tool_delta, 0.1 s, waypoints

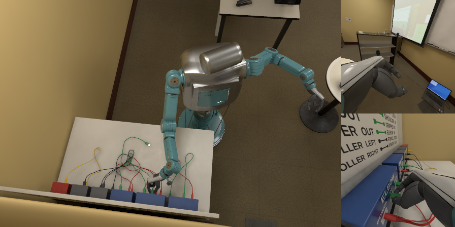R -179 1604 154, -13 71 -69, -98 4 22, 1, tips 11 36 124, 15 60 126, 6 45 63. L 835 1547 648, -22 64 -74, -96 0 28, 17, tips 15 -25 124, 15 -70 126, 7 -43 74. Base. Camera 1781, -4 92 38, 100 4 0

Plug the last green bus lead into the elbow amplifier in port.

R496502500501501499499t508533483i507464480m500500500 L501499502501501499501t500500500i499500499m500500500 B500500500
